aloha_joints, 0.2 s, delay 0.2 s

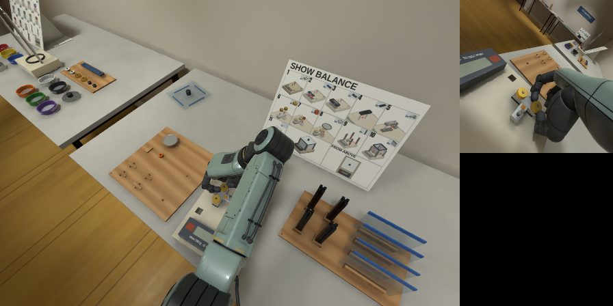R joints -27 31 73 38 -105 -87, 516 354 51, 0 0 -100, -56 83 0, 2, tips 10 40 129, 36 69 130, 8 53 86, -13 49 77. Torso joints 597. Base. Camera 347 68 661, 34 50 -79, 80 -60 -3
[-0.468, 0.545, 1.269, 0.667, -1.839, -1.520, 0.01, 0.010, 0.040, 0.129, 0.036, 0.069, 0.130, 0.008, 0.053, 0.086, -0.013, 0.049, 0.077, 0.597, 0.000, 0.000, 0.000]

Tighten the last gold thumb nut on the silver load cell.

[-0.468, 0.545, 1.269, 0.667, -1.839, -1.520, 0.00, 0.018, 0.042, 0.127, 0.031, 0.067, 0.129, 0.008, 0.053, 0.086, -0.013, 0.049, 0.076, 0.597, 0.000, 0.000, 0.000]
